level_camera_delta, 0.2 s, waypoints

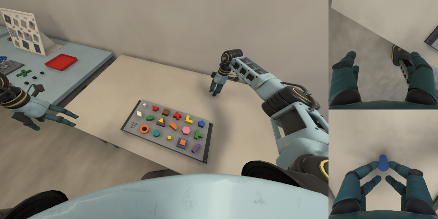R 321 519 495, 0 100 0, -34 0 -94, 19, tips 19 -17 131, 19 18 131, -19 13 129, -19 -12 130. L -435 396 201, 0 100 0, 99 0 13, 112, tips 19 66 131, 19 -66 131, -19 -66 131, -19 66 131. Base. Camera 560, 0 83 55, 100 0 0

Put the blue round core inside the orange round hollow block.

R499489500500500500484t500511496i500484494m500490495r500510495 L500500500 B500500500
